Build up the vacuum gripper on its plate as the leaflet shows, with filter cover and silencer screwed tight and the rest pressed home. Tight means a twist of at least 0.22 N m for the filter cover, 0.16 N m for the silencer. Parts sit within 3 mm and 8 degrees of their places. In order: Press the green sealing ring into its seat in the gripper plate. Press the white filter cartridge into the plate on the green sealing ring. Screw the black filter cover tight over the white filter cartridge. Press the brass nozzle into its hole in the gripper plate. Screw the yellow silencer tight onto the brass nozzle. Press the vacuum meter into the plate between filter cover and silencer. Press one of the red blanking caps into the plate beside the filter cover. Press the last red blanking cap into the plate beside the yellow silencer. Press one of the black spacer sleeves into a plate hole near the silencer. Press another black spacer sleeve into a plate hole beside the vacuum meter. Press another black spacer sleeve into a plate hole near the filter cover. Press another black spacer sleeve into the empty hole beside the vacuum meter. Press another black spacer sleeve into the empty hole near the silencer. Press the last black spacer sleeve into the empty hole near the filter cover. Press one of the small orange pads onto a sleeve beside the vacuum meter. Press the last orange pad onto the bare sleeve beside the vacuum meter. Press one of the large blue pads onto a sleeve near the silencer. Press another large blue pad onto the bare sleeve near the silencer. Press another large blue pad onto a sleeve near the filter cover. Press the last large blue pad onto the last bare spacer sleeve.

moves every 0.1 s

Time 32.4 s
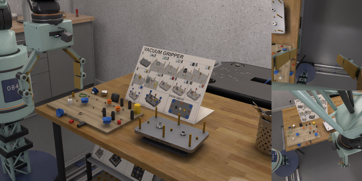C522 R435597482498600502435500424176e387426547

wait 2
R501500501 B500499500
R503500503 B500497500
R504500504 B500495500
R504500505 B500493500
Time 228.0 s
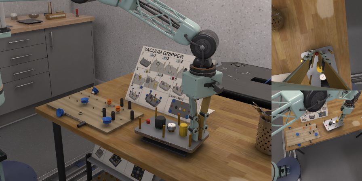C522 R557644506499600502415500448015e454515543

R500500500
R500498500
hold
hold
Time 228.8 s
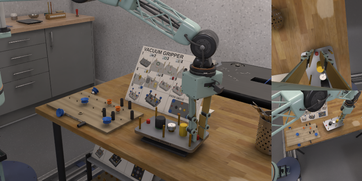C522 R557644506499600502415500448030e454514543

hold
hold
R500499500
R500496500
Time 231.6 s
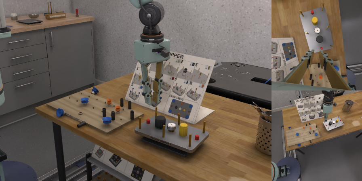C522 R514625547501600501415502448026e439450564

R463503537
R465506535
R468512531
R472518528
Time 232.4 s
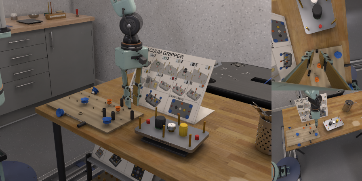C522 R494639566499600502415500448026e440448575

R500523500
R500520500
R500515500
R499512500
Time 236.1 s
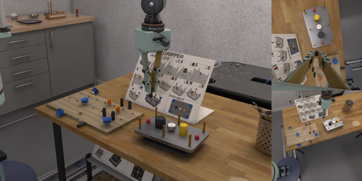C522 R517615550497600503414499449015e437446568

R542501471
R543501470499501498500
R543502470
R542502471
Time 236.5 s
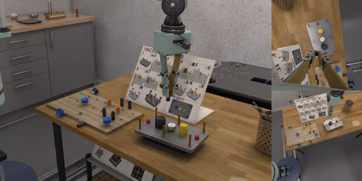C522 R534615539496600504413499450015e444460561

R543502471
R543502471
R541504472499501497500
R538506474
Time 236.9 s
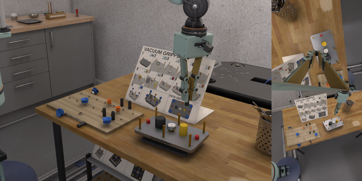C522 R551615527497600504413499450015e450480555

R535509476
R530512479
R522516485
R515517490
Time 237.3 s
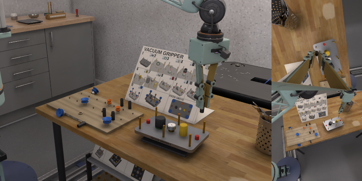C522 R563618520497600503413499451015e455503551

R508517495
R504516498499500499500
R501512500
R501507500
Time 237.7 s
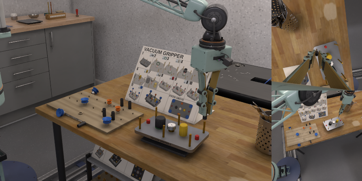C522 R565625518498600503413500451015e456511551

R500503500
hold
hold
hold
R500501500
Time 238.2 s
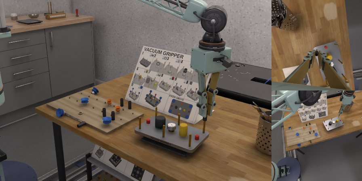C522 R565625518499600502413500451015e456510551

R500502500
R500503500
R501504500
R501504500
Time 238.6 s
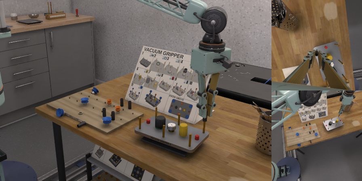C522 R566626518499600502413500451015e456512551

R500505500
R500505500
R500508500
R500510500
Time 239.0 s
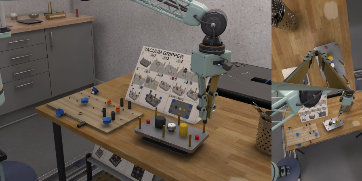C522 R566629518499600503413500451015e456514551

R500510500
R500510500
R500509500
R500510500
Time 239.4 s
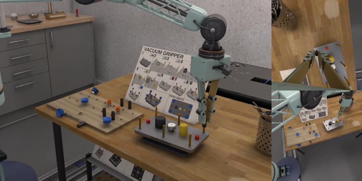C522 R565633518499600503413500451015e457517551

R500510500
R500511500
R500510500
R500509500
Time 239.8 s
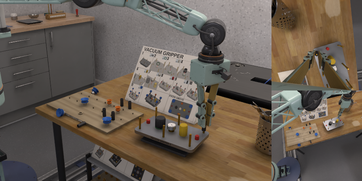C522 R565637518499600503413500451015e457520551

R500507500
R500505500
R501504500
R500503500
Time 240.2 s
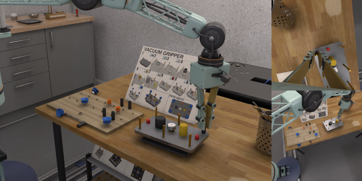C522 R565639518499600502413500451015e457522551

R500505500
R500506500
R500507500
R500508500
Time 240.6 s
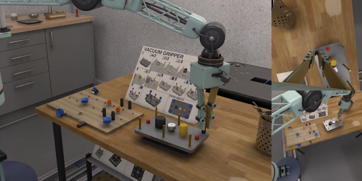C522 R565639518499600502413500451015e457522551

hold
hold
R500505500
R500503500
R500500500
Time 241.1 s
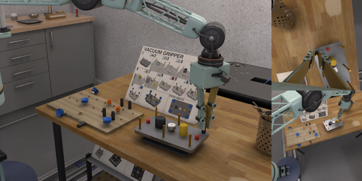C522 R565639518499600502413500451015e457522551

R500498500
hold
hold
hold
hold
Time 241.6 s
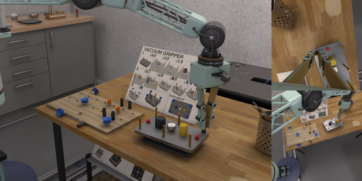C522 R565639518499600502413500451015e457521551

R501501500
R501502500500500500515
R500502500500500500511
hold
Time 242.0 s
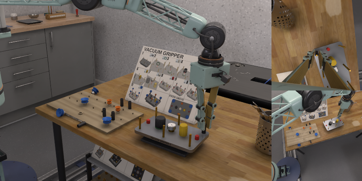C522 R566639518499600502413500451025e457522551

hold
hold
R500498500
R500497500
R500493500
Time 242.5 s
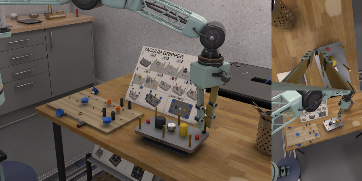C522 R566639518499600502413500451026e457521551

R500490500
R500484500
R499482501
R500484501
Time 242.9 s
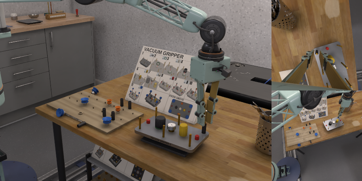C522 R566634518499600502413500451026e456516551

R500488500
R500495500
hold
hold
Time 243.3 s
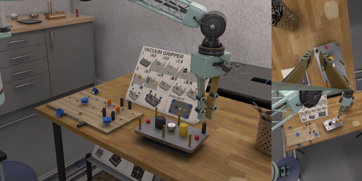C522 R566630518499600502413500451026e456514551

hold
R499495500
R497490502
R491484508
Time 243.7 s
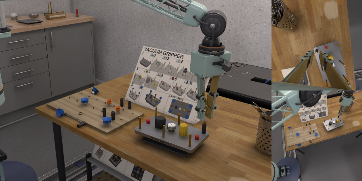C522 R565628518499600502413500451026e456511551

R484482516
R475483525500499500500
R469487532
R466493536500499501500
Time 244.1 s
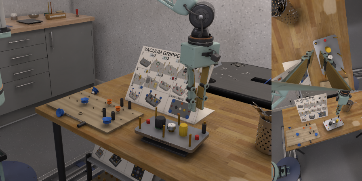C522 R556623528500600502413501450026e452486556

R464497538
R463501538500498502500
R463502538
R464501538501498502500
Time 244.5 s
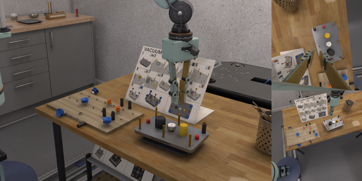C522 R541622543501600501415501448026e447466565

R463502537
R462502537
R463502538501499503500
R463502539501498503500
